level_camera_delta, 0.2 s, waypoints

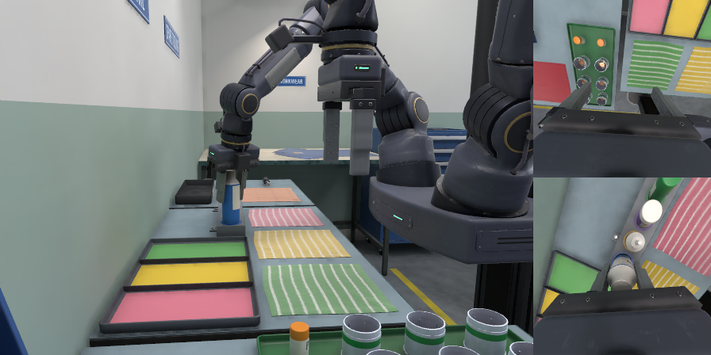R -85 192 910, -12 98 16, 80 0 59, 41. L 99 58 503, 0 100 0, -11 0 99, 110. Base. Camera 291, 0 16 99, 100 0 0

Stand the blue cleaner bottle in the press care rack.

R500513500500500500496 L500500500500500500500 B500500500
